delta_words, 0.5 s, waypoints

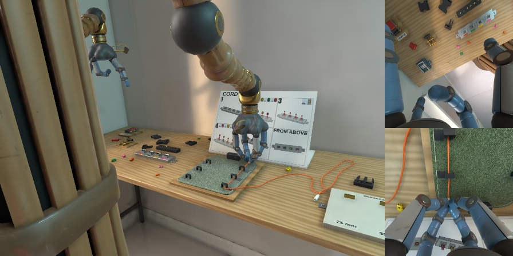R 195 381 868, 0 100 0, -17 0 99, 6, tips 0 -13 177, 12 0 176, 0 13 176, -12 -1 176. L -400 75 1119, 0 100 0, 93 0 -36, 195, tips 0 110 179, 144 0 159, 0 -110 179, 26 0 114. Base. Camera 419, -2 27 96, 100 8 0

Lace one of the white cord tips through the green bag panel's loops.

R right 5 away 10 close 6t500502498i497500498m500497499r503501499 L right 0t500500500i502500499r500500500 B500500500
